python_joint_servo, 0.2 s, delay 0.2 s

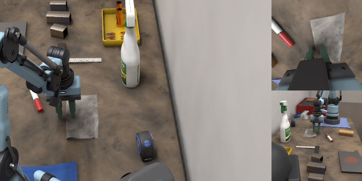R joints -24 22 146 0 90 -23, 306 133 22, 0 0 -100, 73 -69 0, 26. Camera -246 -601 971, 55 47 -69, 65 -76 1
arm.servo_j([-0.412, 0.382, 2.540, -0.003, 1.574, -0.401])
arm.gripper.move(0.026)

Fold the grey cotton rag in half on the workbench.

arm.servo_j([-0.417, 0.199, 2.314, -0.002, 1.574, -0.396])
